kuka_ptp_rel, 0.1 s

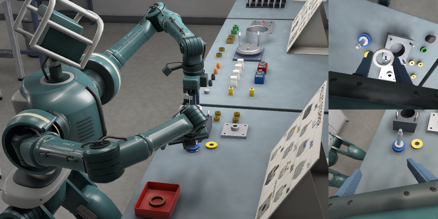R joints 104 29 -100 95 -38 65 -67, 399 19 95, -35 59 -73, 86 51 0, 105. L joints -47 133 63 111 118 -86 60, 399 201 124, 0 0 -100, -5 100 0, 46. Torso joints 281. Base. Camera 798 -1342 943, -28 84 -46, 96 28 -7

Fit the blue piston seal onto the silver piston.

R: PTP_REL {A1 -1.34, A2 1.43, A3 0.15, A4 1.48, A5 0.36, A6 -3.33, A7 0.59}
L: PTP_REL {A1 -1.11, A2 2.70, A3 1.50, A4 -0.81, A5 0.45, A6 0.49, A7 2.01}
L: GRIP(35.9)
